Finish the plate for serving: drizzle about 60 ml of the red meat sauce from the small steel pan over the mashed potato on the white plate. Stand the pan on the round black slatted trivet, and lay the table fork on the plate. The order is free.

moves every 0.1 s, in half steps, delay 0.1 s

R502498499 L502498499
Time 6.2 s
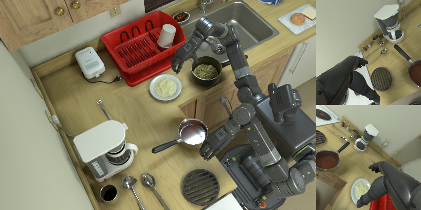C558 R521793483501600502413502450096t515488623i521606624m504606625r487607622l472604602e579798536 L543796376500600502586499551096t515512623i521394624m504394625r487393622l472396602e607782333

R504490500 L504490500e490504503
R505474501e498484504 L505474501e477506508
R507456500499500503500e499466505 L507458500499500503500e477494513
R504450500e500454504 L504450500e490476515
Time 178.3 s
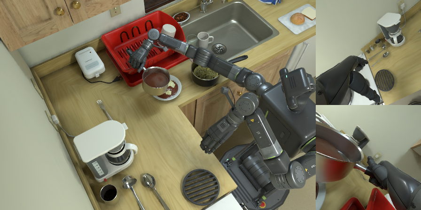C558 R452838514463586464454449427000t554600578i522532566m505535568r489535564l472539563e546824523 L543778376500600502586499551096t515512623i521394624m504394625r487393622l472396602e605772336

hold
hold
hold
hold
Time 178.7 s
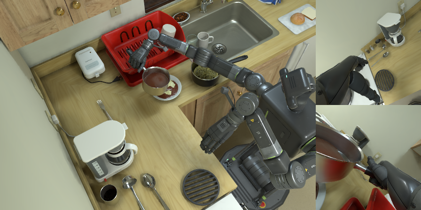C558 R452838514463586464454449427000t554600578i522532566m505535568r489535564l472539563e546824523 L543778376500600502586499551096t515512623i521394624m504394625r487393622l472396602e605772336

hold
hold
hold
hold
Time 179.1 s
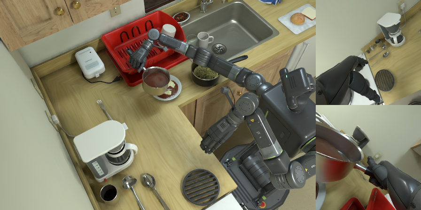C558 R452838514463586464454449427000t554600578i522532566m505535568r489535564l472539563e546824523 L543778376500600502586499551096t515512623i521394624m504394625r487393622l472396602e605772336

hold
hold
hold
hold
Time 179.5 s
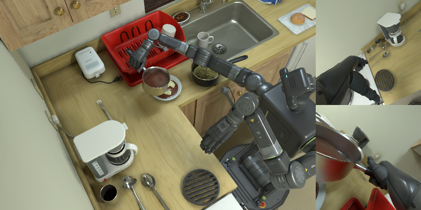C558 R452838514463586464454449427000t554600578i522532566m505535568r489535564l472539563e546824523 L543778376500600502586499551096t515512623i521394624m504394625r487393622l472396602e605772336

hold
hold
hold
hold
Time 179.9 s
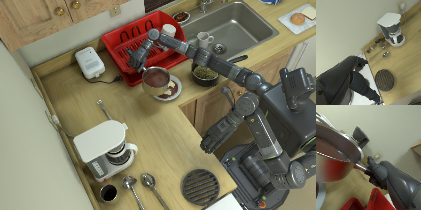C558 R452838514463586464454449427000t554600578i522532566m505535568r489535564l472539563e546824523 L543778376500600502586499551096t515512623i521394624m504394625r487393622l472396602e605772336

hold
hold
hold
hold
